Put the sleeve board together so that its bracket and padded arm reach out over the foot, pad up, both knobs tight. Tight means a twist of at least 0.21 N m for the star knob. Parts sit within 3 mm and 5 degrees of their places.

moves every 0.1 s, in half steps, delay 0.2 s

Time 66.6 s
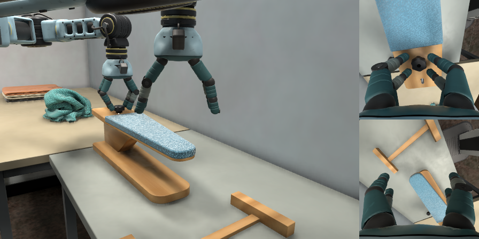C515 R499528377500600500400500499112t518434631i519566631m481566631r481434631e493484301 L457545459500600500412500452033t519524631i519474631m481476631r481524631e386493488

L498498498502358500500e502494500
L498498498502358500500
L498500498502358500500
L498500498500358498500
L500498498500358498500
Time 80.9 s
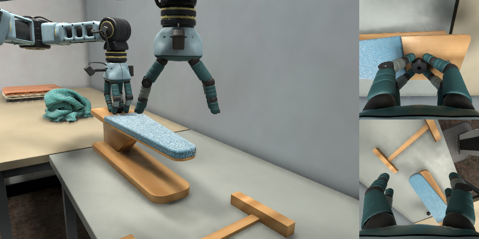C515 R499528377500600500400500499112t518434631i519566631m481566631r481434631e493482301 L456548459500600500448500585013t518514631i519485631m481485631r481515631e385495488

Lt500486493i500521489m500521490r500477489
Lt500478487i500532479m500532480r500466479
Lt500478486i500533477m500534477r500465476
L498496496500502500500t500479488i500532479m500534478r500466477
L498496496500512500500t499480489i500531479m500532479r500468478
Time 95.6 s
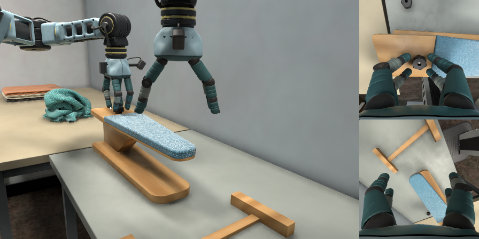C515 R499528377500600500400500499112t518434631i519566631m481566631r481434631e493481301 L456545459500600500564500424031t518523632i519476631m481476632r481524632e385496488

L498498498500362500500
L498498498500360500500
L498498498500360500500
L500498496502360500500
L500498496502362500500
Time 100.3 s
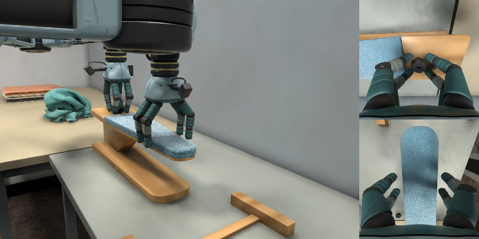C515 R493552403500600500416500446086t519449631i519551631m481551631r481449631e491492326 L456547459500600500448500585024t518520631i519480631m481480631r481520631e385497488

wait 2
Rt500503501i500496501m500496501r500504501
Rt500508501i500490501m500490501r500511501
Rt500504500i500495500m500495500r500505500 L500498498t500495500i500505500m500504500r500495500
Rt500511500i500483500m500483500r500517500
Rt500499499i500502499m500502499r500497499 Lt500495500i500505500m500504500r500495500
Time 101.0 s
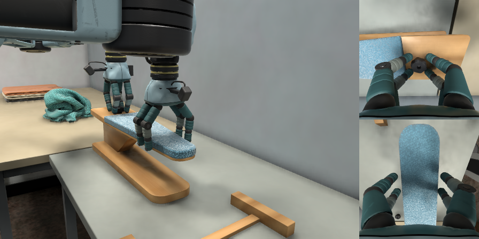C515 R493553403500600500416500446080t519452632i519548632m481547632r481453632e491493326 L456547459500600500448500585024t518520631i519480631m481480631r481520631e385497488

Lt500495500i500505500m500504500r500495500
Rt500495500i500508499m500505499r500495499 Lt500495500i500505500m500504500r500495500
Ri500504500m500502500 Lt500495500i500505500m500504500r500499500
Rr500499500 Lt500500499i500506500m500502500
Lt500501499i500506499m500499500
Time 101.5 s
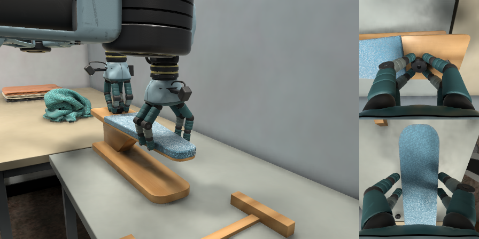C515 R493553403500600500416500446075t519454631i519545631m481546631r481454631e491493326 L456547459500600500448500585011t518513631i519486631m481485631r481514631e386497488

Rm500499500 L498500498500506500500i500507499
L498500498500516500500i500508499
L498502498500542500500
L500500498500572500500t500491497i500516493m500514495r500485494
L500500500500596500500t500483492i500528483m500527486r500472485
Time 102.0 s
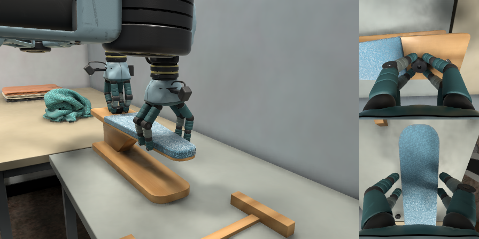C515 R493553403500600501416500446078t519454631i519547631m481547631r481453631e491493326 L456547459500600500452500588008t519514631i519489633m481485631r481515632e386497488

L500500500500610500500t500477487i500536473m500535478r500463476
L500498500500614500500t500480488m500532479r500466477
L498498500500616498500r500466478
L498498500500616498500t499482490i500534475
L500496500502616498500r500467478
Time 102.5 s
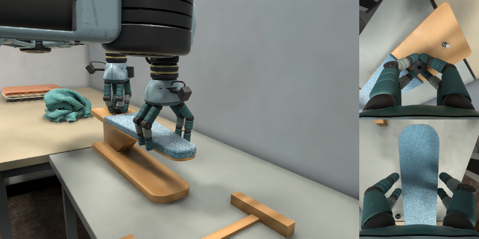C515 R493553403500600500416500446078t519454631i519547631m481547631r481453631e491493326 L456548459499600499522501598000t520508628i519493631m481491629r481511630e386498488

L500496500502616500500e504494500
L500498500502614500500
L500498498500614500500
L500496498500616500500
L500496498500616498500
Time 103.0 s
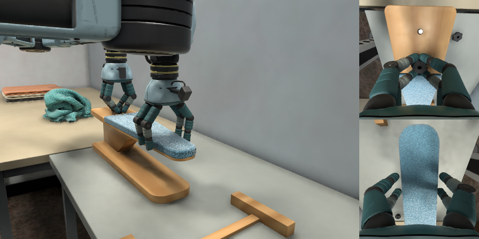C515 R493553403500600500416500446078t519454631i519547631m481547631r481453631e491493326 L456548459499600500587501549000t520508628i519493631m481491629r481510630e386497488

L500496498500616498500
L500496498500616498500
L500498498500616500500
L500498498500616500500
L500498496500616498500
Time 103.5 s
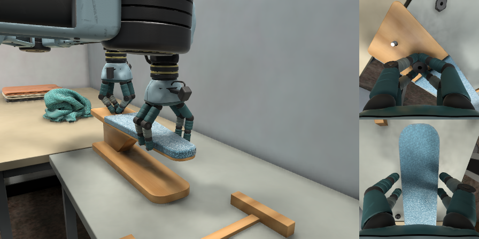C515 R493553403500600500416500446078t519454631i519547631m481547631r481453631e491493326 L456548459500600500594500467000t520505627i519493631m481491629r481511630e385497488

L500496496500596498500
L500496496500560498500
hold
hold
hold
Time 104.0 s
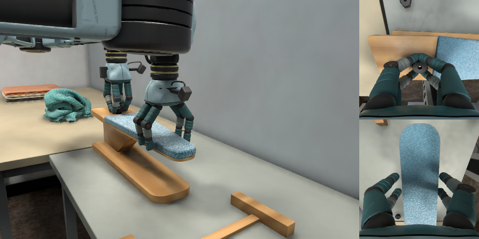C515 R493553403500600500416500446078t519454631i519547631m481547631r481453631e491493326 L456548459500600500554500416000t520505627i519493631m481492629r481511630e386497488

hold
L498498496500520500500
L498498496500542500500
L498498496500558500500
L498498494500564500500
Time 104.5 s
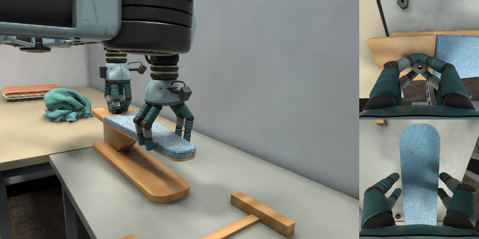C515 R493553403500600500416500446078t519454631i519547631m481547631r481453631e491493326 L456548459500600500547500412000t520505627i519493631m481492629r481511630e386497488

L498496494500564500500
L498496494500566500500
L498496494500566498500
L498496496500562498500
L498496496500544500500
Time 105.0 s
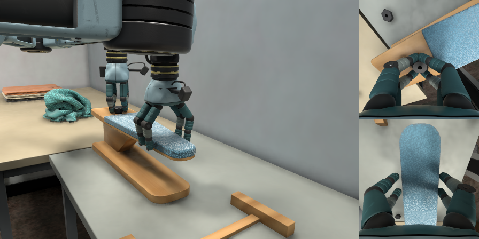C515 R493553403500600500416500446078t519454631i519547631m481547631r481453631e491493326 L456548459499600500503500400000t520505627i519493631m481492629r481511630e386497488

L498496496500524500500
hold
hold
hold
L496496496500522500500
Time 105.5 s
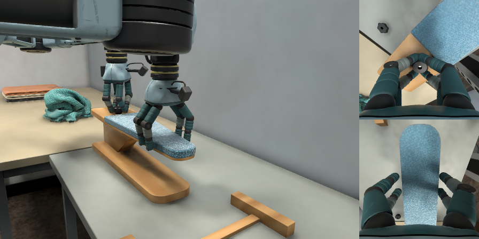C515 R493553403500600500416500446078t519454631i519547631m481547631r481453631e491493326 L456548459500600500478500402000t520505627i519493631m481492629r481511630e386497488

L496496496498546500500e500492502
L496496496498564500500
R498498496 L496496496500570500500
L496496496500572500500
L496496496500572500500
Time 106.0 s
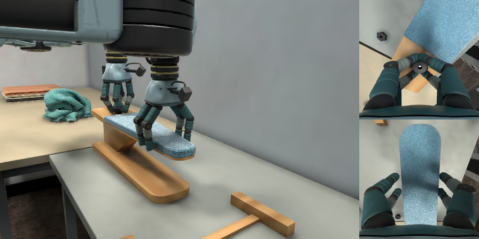C515 R493553403500600500416500446078t519454631i519547631m481547631r481453631e491493326 L456548459500600500455500411000t520505627i519493631m481492629r481511630e386496488

L496496496500572500500
L496496498500568500500
L496496498500548500500
L496496498500526500500
hold
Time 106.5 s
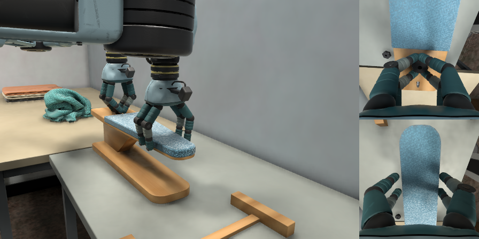C515 R493553403500600500416500446078t519454631i519547631m481547631r481453631e491493326 L457548459500600500417500444000t520505627i519493631m481492629r481511630e386496488

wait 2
L496494498i500533476
L496492498t499491496i500525484m500522487r500474486
Lt499502501i500507495m500506497r500491496
Lt498510504i500493500m500494502r500503501
Lt498511503i500491500m500493501r500504500
Lt498511503i500491500m500493501r500504500
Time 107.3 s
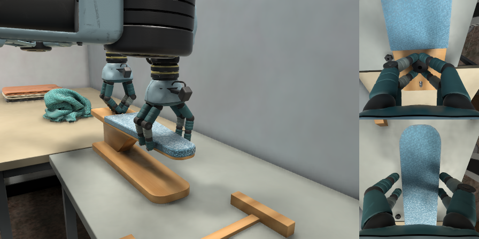C515 R493553403500600500416500446078t519454631i519547631m481547631r481453631e491493326 L457548459500600500413500451000t521506628i519492631m481490630r481512631e386496488

Lt498507502i500493500r500504500
L500496498t499507501i500490500m500492501r500507501
L500494498t500504500i500494500m500495500r500505500
L498490496500498500500t501504499i500495500m500495500r500506500
L498486496500484500500m500496500r500504500
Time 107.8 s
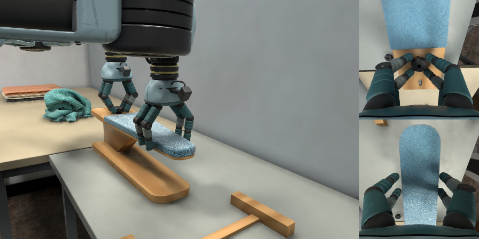C515 R493553403500600500416500446078t519454631i519547631m481547631r481453631e491493326 L456547459500600500413500450025t518520632i519479631m481481631r481519631e386496488

L498484496500464500500i500499500
L498488498500428500500t500501500
L498494498500396500500
L498498498500374500500
L498498498500366500500
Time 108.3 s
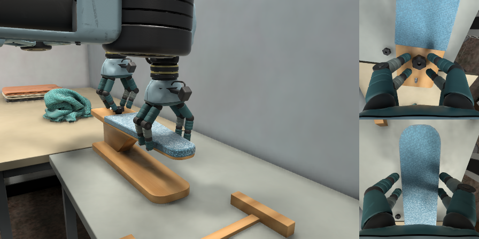C515 R493553403500600500416500446078t519454631i519547631m481547631r481453631e491493326 L456545459500600500429500430031t519523631i519476631m481476631r481523631e386496488

L498498498500362500500
L498500498500362500500
L498500498500360500500e502496500
L498500498502360500500
L498498498502360500500
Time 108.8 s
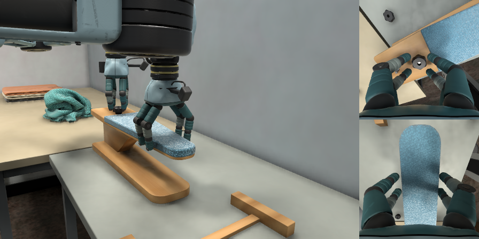C515 R493553403500600500416500446078t519454631i519547631m481547631r481453631e491493326 L456545459500600500519500402031t519523631i519476631m481476631r481523631e386496488

L498498498502362500500
L498498496500362500500
L500498496500362500500
L500498496500360500500
L500498498502360500500
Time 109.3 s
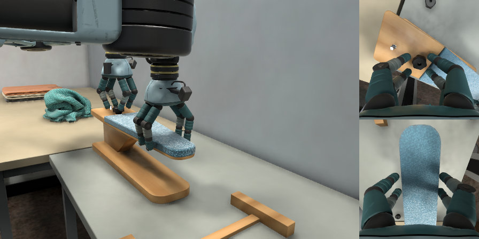C515 R493553403500600500416500446078t519454631i519547631m481547631r481453631e491493326 L456545459500600500593500464031t519523631i519476631m481476631r481523631e386496488

L498500498502360500500
L498500498500362500500
L498498496500362500500
L498496496500362500500e502496500
L498496496500360500500
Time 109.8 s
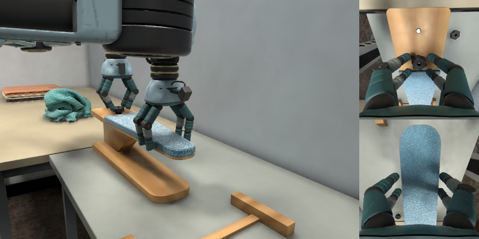C515 R493553403500600500416500446078t519454631i519547631m481547631r481453631e491493326 L456545459500600500580500561031t519523631i519476631m481476631r481523631e386497488

L500498498500360500500
L500498498500360500500
L498500498500366500500t500499500i500501500m500501500r500499500
L498502498500390500500t500494499i500509498m500509498r500491498
L498506498500422500500t500497500i500503500m500504500r500497500
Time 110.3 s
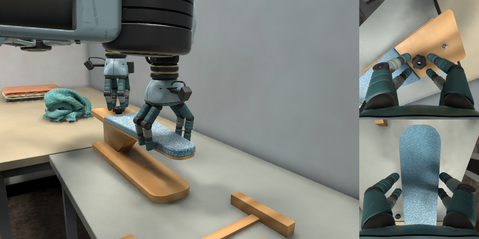C515 R493553403500600500416500446078t519454631i519547631m481547631r481453631e491493326 L456545459500600500490500600031t519523631i519476631m481476631r481523631e386496488

L498510498500456500500t500493498i500511497m500512497r500489497
L498514498t500501501i500499501m500499501r500502501
hold
Lt500503501
hold
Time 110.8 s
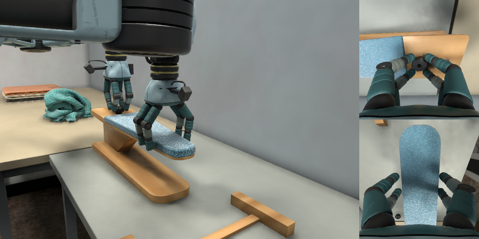C515 R493553403500600500416500446078t519454631i519547631m481547631r481453631e491493326 L456547459500600500448500585019t519519631i519483630m481484630r481517630e386497488

Lr500501500
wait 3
Lt500495500i500505500m500506500r500495500
hold
Lt500495500i500505500m500506500r500495500
Lt500495500i500505500m500506500r500495500
Lt500495500i500505500m500503500r500495500
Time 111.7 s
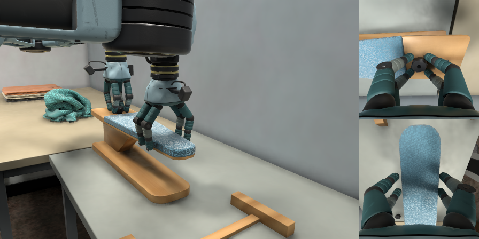C515 R493553403500600500416500446078t519454631i519547631m481547631r481453631e491493326 L456547459500600500448500585018t519517631i519483631m481484631r481517631e385497488

Lt500495500i500505500m500501499r500499500
L498500498500502500500t499500500i500506500
L498500498500512500500i500507499
L500502498500524500500t500501499i500507499
L500500498502546500500t500498499i500504498m500502499r500497499
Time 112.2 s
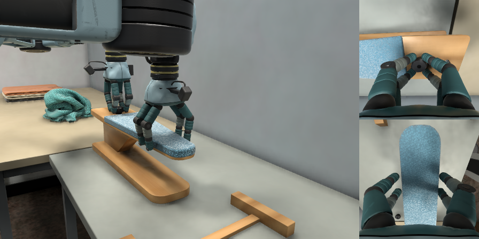C515 R493553403500600500416500446078t519454631i519547631m481547631r481453631e491493326 L456547459500600500448500585009t519512632i519487632m481486632r481515632e385497488

L500500500502564500500t500489496i500516492m500515494r500483493
L500500500500578500500t500480491i500529482m500528485r500470484
L500498498500582500500t500478488i500534477m500531481r500467480
L498498498500584500500t499478487i500536474m500532478r500467477
L498498498500584500500t499480488i500535475m500531479r500468478
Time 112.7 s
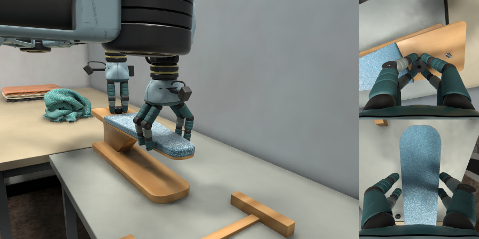C515 R493553403500600500416500446078t519454631i519547631m481547631r481453631e491493326 L456547459500600500479500598003t519509630i519490631m481489630r481511630e386497488

L498496498500584500500
L498496498500584500500t499486493i500528483m500524486r500475485e502492500
L498496498500584500500t498488494i500526485m500521488r500477487
L498496498500584500500
L498498498500584498500
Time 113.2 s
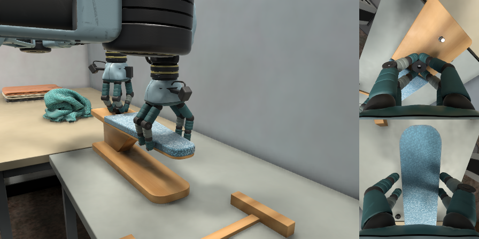C515 R493553403500600500416500446078t519454631i519547631m481547631r481453631e491493326 L456548459499600500539501592000t520506629i519491631m481491629r481510630e386497488

L500498498500578498500
L500498498502556500500
L500498498502530500500
hold
Lt499486492i500529482m500525485r500473484
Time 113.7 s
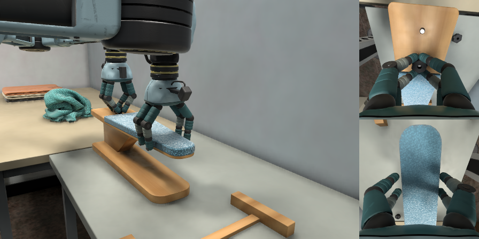C515 R493553403500600500416500446078t519454631i519547631m481547631r481453631e491492326 L456548459500600500583500556000t520507629i519491631m481491629r481511630e385497488

Lt499483490i500532478m500528482r500470481
Lt498481489i500535475m500531479r500467478
L500496498500512500500
L500496498500534500500i500534476
L500496498500556500500
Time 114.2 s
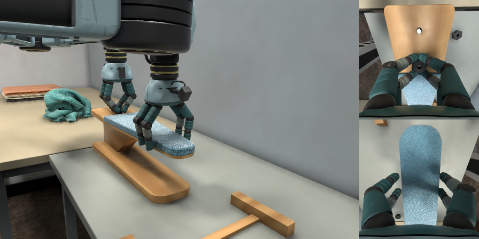C515 R493553403500600500416500446078t519454631i519547631m481547631r481453631e491492326 L456548459500600500585500552000t520505628i519492631m481492629r481510630e386497488

L500498500500568500500
L500498498500572500500
L500498498500572500500t498491494m500528480
L500498498500572498500
L502498498500572498500
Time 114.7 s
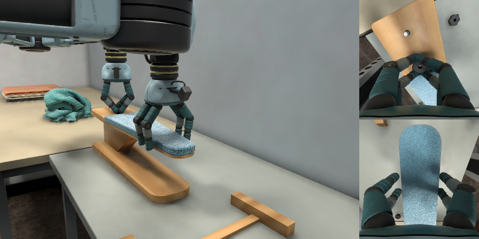C515 R493553403500600500416500446078t519454631i519547631m481547631r481453631e491492326 L456548459499600500599501514000t520498625i519493630m481493629r481511630e386497488

L502498498500572500500
L502498496500572500500
L502498496500560500500
L502498496500538500500
hold
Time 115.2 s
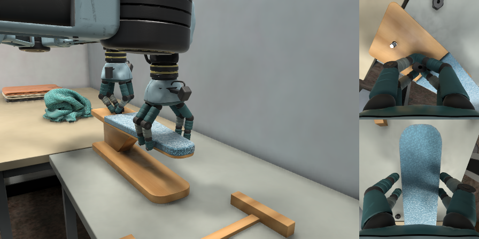C515 R492553403500600500416500446078t519454631i519547631m481547631r481453631e491492326 L456548459500600500593500463000t520498625i519493630m481493629r481511630e385497488

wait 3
L502496496t499493496i500530479m500525483r500469480
Lt499501501i500518490m500514493r500480491
Lt499514505i500498499m500496501r500499499
Lt499518507i500491501m500490503r500505501
Lt499521507i500491501m500489502
Lt498523507i500492501m500490502r500503500
